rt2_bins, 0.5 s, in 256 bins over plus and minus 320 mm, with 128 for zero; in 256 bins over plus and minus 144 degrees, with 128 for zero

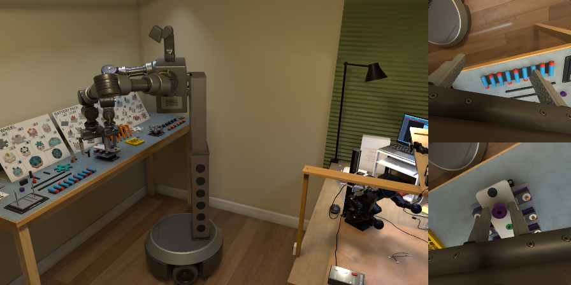R 431 32 95, 0 0 -100, 67 74 0, 32. L 450 371 203, 0 0 -100, 85 53 0, 110. Base. Camera -3 2101 900, -9 -93 -36, -100 10 0

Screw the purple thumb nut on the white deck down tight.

0 128 128 128 128 128 150 182 128 128 128 128 128 128 0 128 128 128
